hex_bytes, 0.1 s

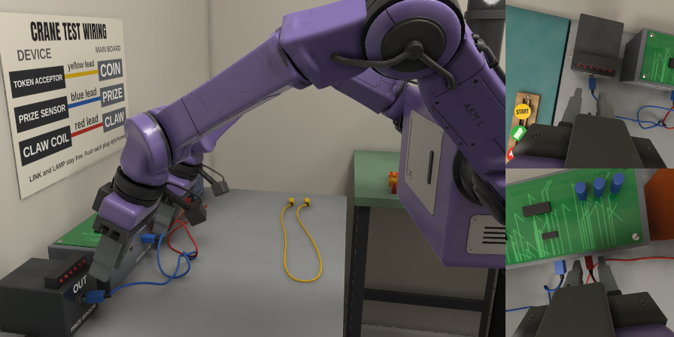R -181 380 892, -34 94 7, 19 0 98, 30. L -211 326 622, -41 91 8, 19 1 98, 29. Base. Camera 433, 0 28 96, 100 0 0

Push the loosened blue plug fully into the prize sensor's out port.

7FF8027DA800800800AF4800800800800800800B0E800800800
